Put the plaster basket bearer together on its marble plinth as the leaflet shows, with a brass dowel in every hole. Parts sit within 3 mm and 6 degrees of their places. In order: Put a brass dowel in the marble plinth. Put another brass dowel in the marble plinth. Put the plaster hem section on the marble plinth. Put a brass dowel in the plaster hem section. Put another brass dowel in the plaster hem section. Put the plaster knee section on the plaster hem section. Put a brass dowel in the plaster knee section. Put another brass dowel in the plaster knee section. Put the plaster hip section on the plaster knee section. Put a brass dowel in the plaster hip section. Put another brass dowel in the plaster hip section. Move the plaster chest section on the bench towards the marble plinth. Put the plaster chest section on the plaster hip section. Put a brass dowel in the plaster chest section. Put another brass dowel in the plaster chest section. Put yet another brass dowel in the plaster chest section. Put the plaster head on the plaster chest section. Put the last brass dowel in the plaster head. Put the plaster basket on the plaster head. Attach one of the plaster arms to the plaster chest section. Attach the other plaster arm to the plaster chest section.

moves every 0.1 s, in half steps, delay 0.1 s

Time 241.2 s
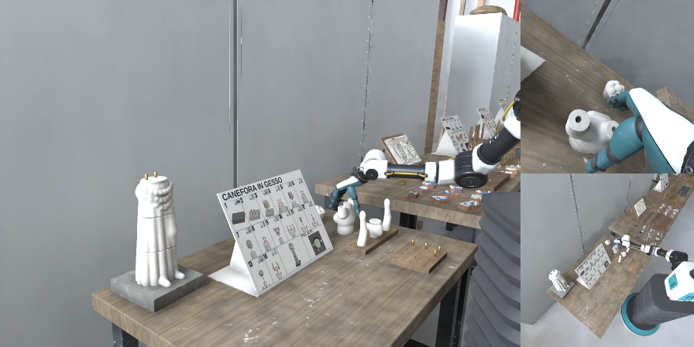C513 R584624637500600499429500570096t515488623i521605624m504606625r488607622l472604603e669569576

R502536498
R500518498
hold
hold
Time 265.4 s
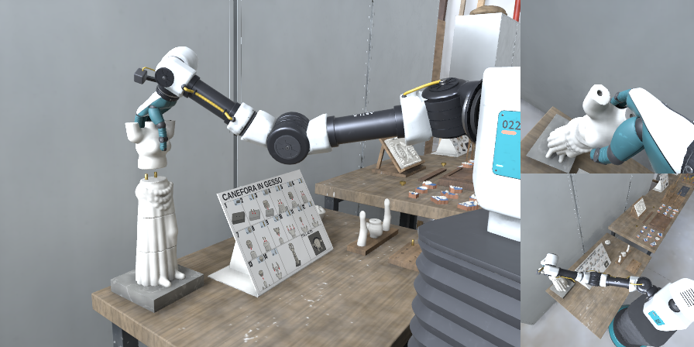C513 R433544518502600499421502561071t514504625i521588625m504591625r487587622l472585609e521534487

hold
hold
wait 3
R508490498
hold
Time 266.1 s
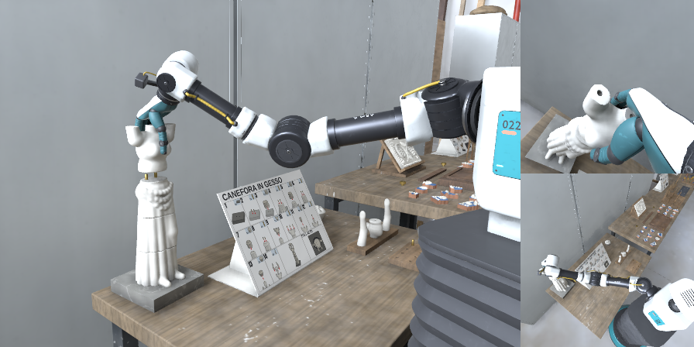C513 R433546518501600500421501561071t515504625i521588625m504591625r487587622l472586609e521536488

Rt501531497
hold
R506492498
hold
R506494498
R508498500
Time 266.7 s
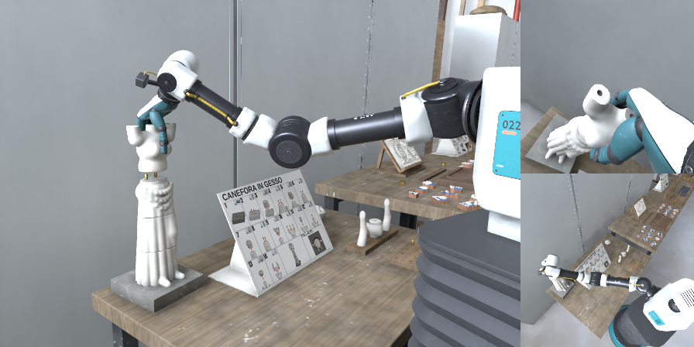C513 R433546518501600500421501561071t515504625i521588625m504591625r487587622l472586609e522536489

R510502501500502500500
R508504500
R506504498
R506502498
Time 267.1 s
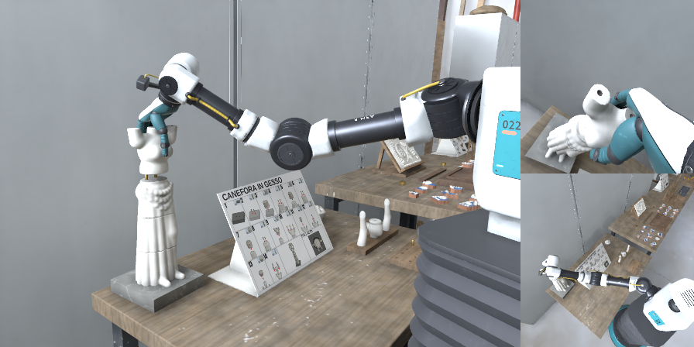C513 R434547518501600500421501562071t515504625i521588625m504591625r487587622l472586609e522537490

R504502498502500500500
R502506498504500496500
R502510496504500494500
R504492500500500500500
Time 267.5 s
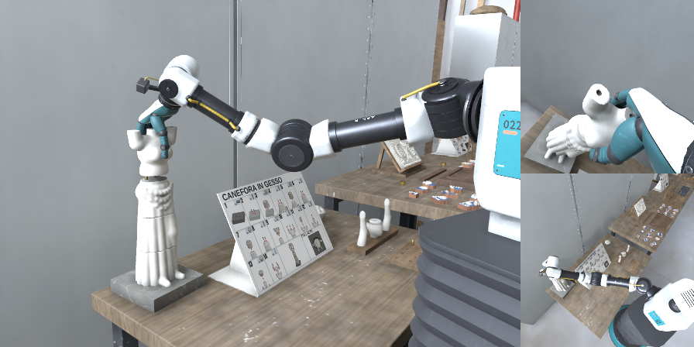C513 R433548518501600501422500562071t515504625i521588625m504590625r488587622l472586609e522538489

R504492500498500500500
hold
R504494498
hold
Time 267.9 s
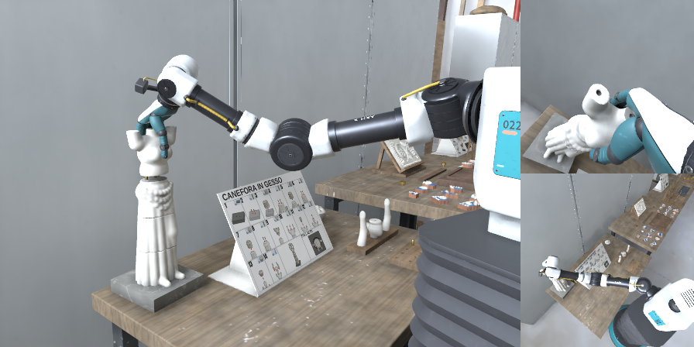C513 R433548519502600502422501562071t515504625i521588625m504590625r488587622l472586609e522537489

hold
R504482498502500498500
R506472498
R516468505500502500500
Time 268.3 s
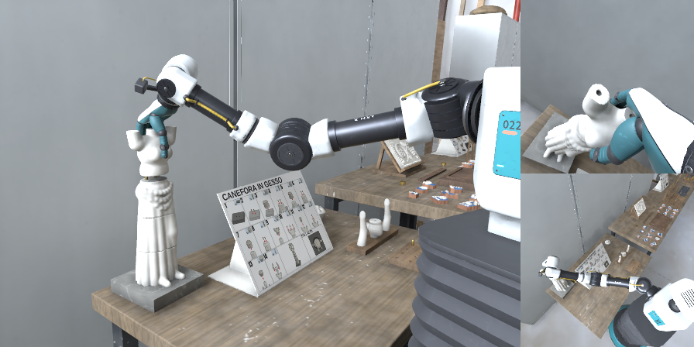C513 R433548519503600502422501562071t515504625i521588625m504590625r488587622l472586609e522537488

R529476514
R537482520
R533486518500502500500
R521490511
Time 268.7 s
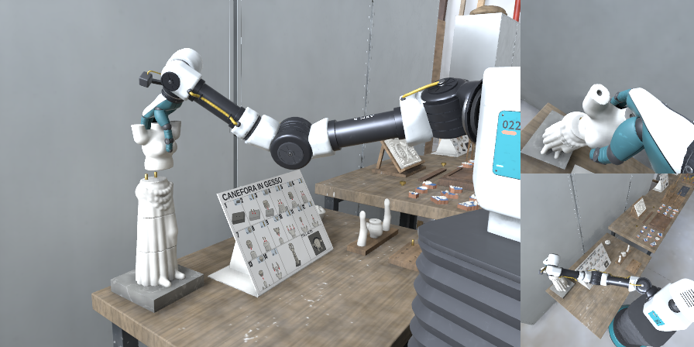C513 R437544521503600502422501563071t515504625i521588625m504590625r488587622l472586609e523537492

hold
hold
hold
R506490498
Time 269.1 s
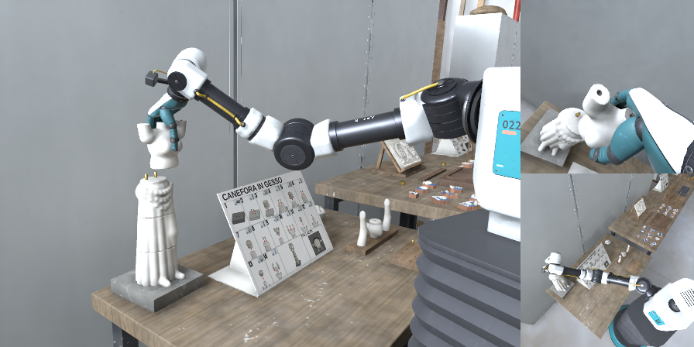C513 R439544522503600502423501563071t515504625i521588625m504590625r488587622l472586609e524538495

R500492496
R487494487
R477498479500498502500
R476502474
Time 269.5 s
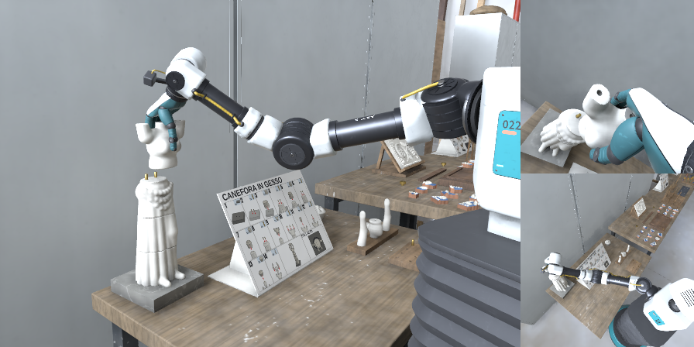C513 R438544522503600502423501564071t515504625i521588625m504590625r488587622l472586609e523537492

R485502481
R496496492
hold
hold
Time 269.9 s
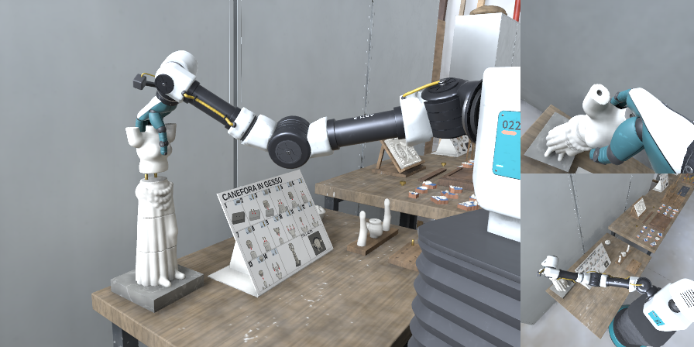C513 R433546518503600501422501563071t515504625i521588625m504590625r488587622l472586609e521536487

hold
R504494498
R504498496
R504502496
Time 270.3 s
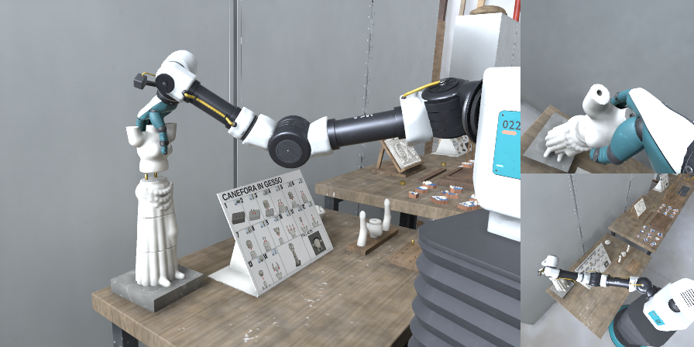C513 R433546518502600501422501563071t515504625i521588625m504590625r488587622l472586609e521535487

R506504498
R506504500
R506504500t501530497i499484500r500495499
R506504498
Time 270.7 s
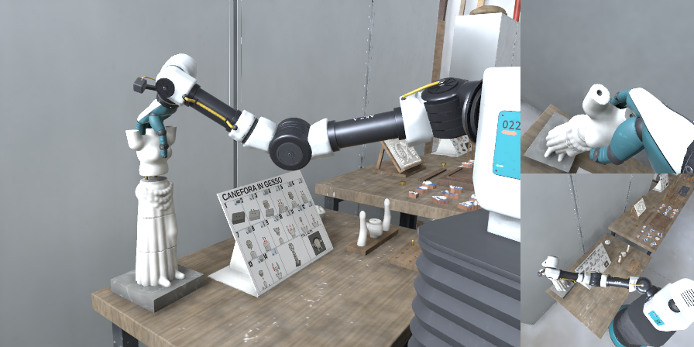C513 R433548518502600501422501563071t515504625i521588625m504590625r488587622l472586609e522537488

R504508498
R504494500500500500500
R502492500500500498500
R502494500
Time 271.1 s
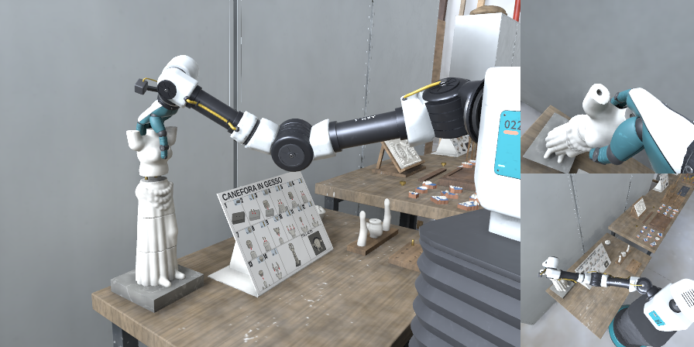C513 R433548518501600502422500563071t516504625i521588626m504590625r487586621l472586609e522538488

hold
hold
hold
R506486498
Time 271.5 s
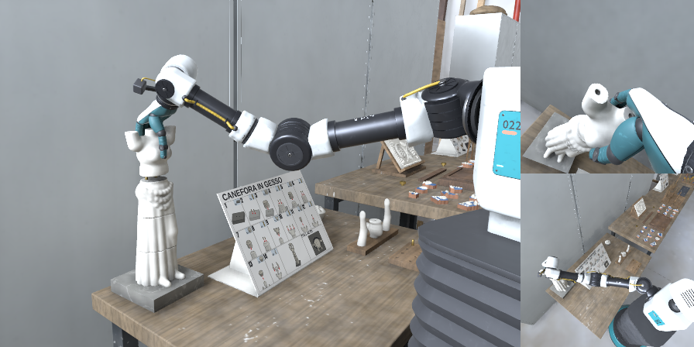C513 R433548518502600502422501563071t516504625i521588626m504590625r487586621l472586609e522537488

R506480498
R504476498
R506476498t499530496r501494500
R506480498
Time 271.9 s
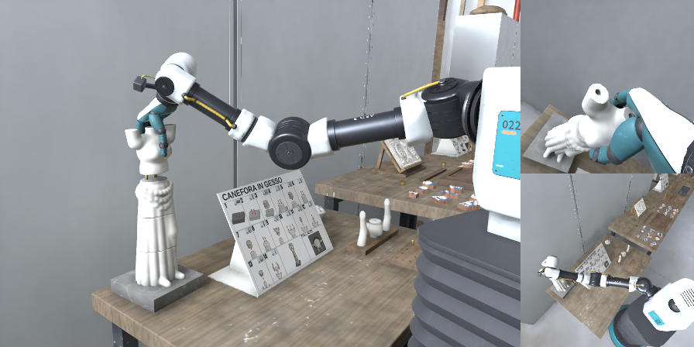C513 R433547518502600502422501563071t516504625i521588626m504590625r487586621l472586609e521536487

hold
hold
hold
hold
R504496500
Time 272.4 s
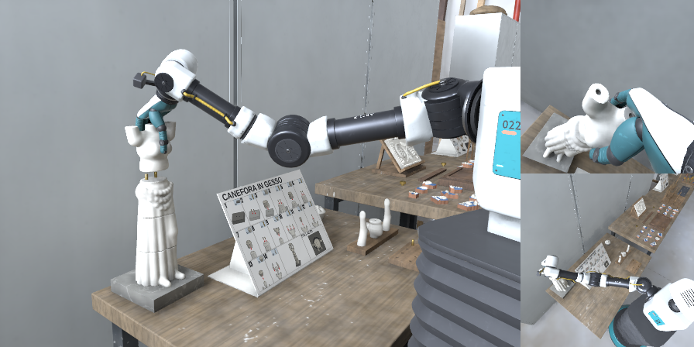C513 R433545518502600502422501563071t516504624i521588626m504590625r487586621l472586609e521535487

R502500500500502500500
R502504500
R504504500
R504504500
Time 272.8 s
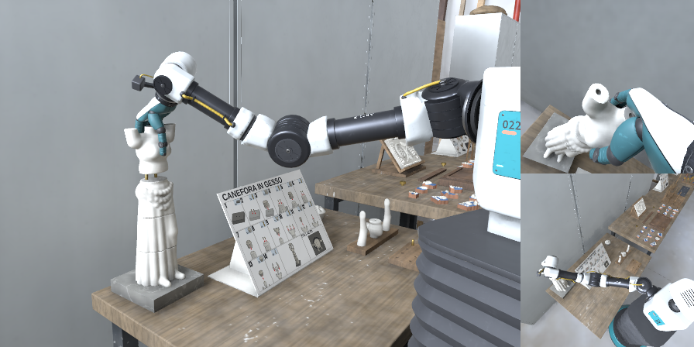C513 R433547518503600502423501563071t516504624i521588626m504590625r487586621l472586609e521535487

R506502500
R506502498
R508506498500500504500t498530497i499483499
R510508499500500506500
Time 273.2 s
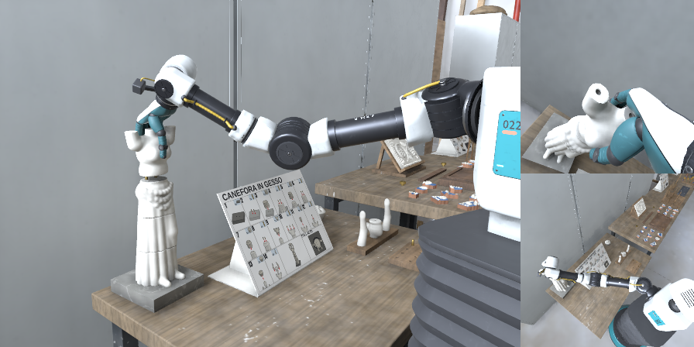C513 R433548518502600502423500563071t516504624i521588626m504590625r487586621l472586609e521536488

R504492500500500500500
R502492500
R502494498498500498500
hold
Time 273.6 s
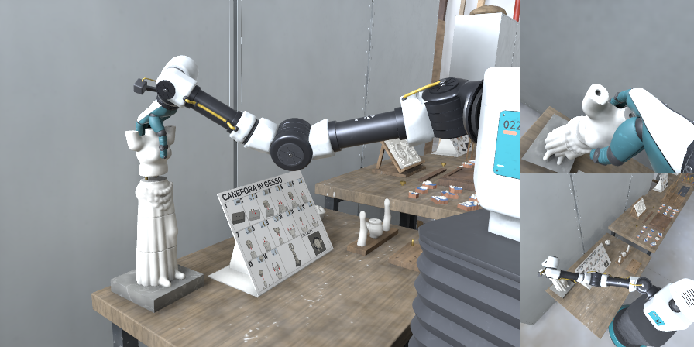C513 R433549519501600502423500563071t515503624i521588626m504590625r487586621l472586609e522537488

hold
hold
hold
R510488499
